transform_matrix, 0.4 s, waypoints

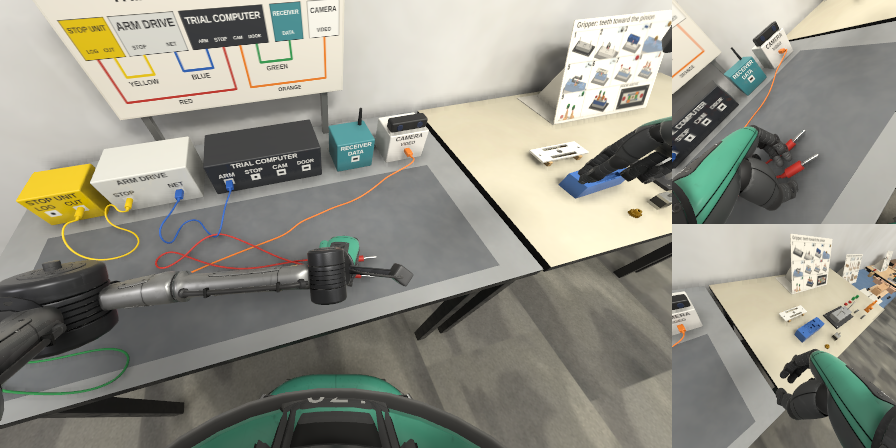R 419 -407 237, 5 32 -95, 68 -70 -20, 19, tips 17 49 121, 21 82 126, 4 83 125, -10 40 66, -21 39 59. L 363 -31 15, -2 -9 -100, -99 10 1, 26, tips 15 -26 124, 24 -67 125, 6 -67 125, -10 -40 66, -22 -39 59. Base. Head 0 49. Camera 114 0 528, 59 0 -80, 0 -100 0
right matrix: 0.728 0.684 0.047 0.419 0.638 -0.700 0.320 -0.407 0.251 -0.203 -0.946 0.237; gripper: 0.019; thumb: 0.017 0.049 0.121; index: 0.021 0.082 0.126; middle: 0.004 0.083 0.125; ring: -0.010 0.040 0.066; little: -0.021 0.039 0.059
left matrix: -0.099 -0.995 -0.022 0.363 -0.991 0.101 -0.086 -0.031 0.088 0.013 -0.996 0.015; gripper: 0.026; thumb: 0.015 -0.026 0.124; index: 0.024 -0.067 0.125; middle: 0.006 -0.067 0.125; ring: -0.010 -0.040 0.066; little: -0.022 -0.039 0.059
base: 0.000 0.000 0.000
head: -0.001 0.848

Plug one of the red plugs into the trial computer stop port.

right matrix: 0.728 0.684 0.046 0.419 0.638 -0.700 0.319 -0.407 0.251 -0.203 -0.947 0.237; thumb: 0.016 0.048 0.121; middle: 0.004 0.083 0.126; ring: -0.010 0.040 0.065; little: -0.022 0.039 0.059
left matrix: -0.098 -0.995 -0.026 0.362 -0.991 0.100 -0.085 -0.031 0.087 0.018 -0.996 0.013; gripper: 0.011; thumb: 0.015 -0.034 0.124; index: 0.024 -0.058 0.125; middle: 0.006 -0.061 0.125; ring: -0.010 -0.040 0.067; little: -0.021 -0.039 0.059
head: -0.002 0.847
